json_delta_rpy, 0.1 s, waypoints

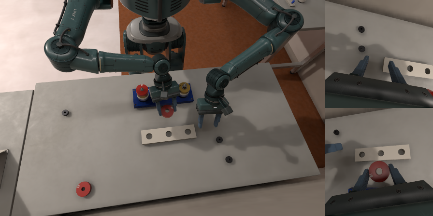R 461 0 119, 49 10 -86, 17 -99 -2, 55. L 541 160 115, 50 -3 -87, -4 -100 1, 56. Base. Camera 729 -79 787, -39 8 -92, 13 99 3

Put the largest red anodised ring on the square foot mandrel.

{"right": {"position": {"x": -70.7, "y": 58.3, "z": 25.1}, "rotation": {"roll": 0.1, "pitch": -0.2, "yaw": -0.2}, "grip": 0.40}, "left": {"position": {"x": 50.9, "y": 64.3, "z": -38.9}, "rotation": {"roll": 0.1, "pitch": 0.1, "yaw": -2.4}}, "base": {"forward": 0.4, "left": 0.2, "turn_left": 0.0}}
